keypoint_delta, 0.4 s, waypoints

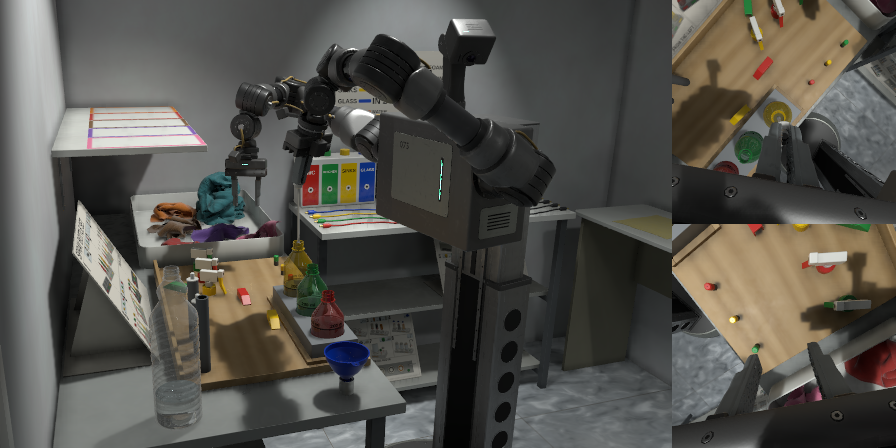R -241 474 1790, 0 99 -11, -100 0 2, 50. L -80 344 1530, -22 95 21, 68 -1 73, 8. Base. Camera 695, 1 29 96, 100 -2 0

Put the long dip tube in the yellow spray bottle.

R500500499 L500551500496500496502500503 B500500500
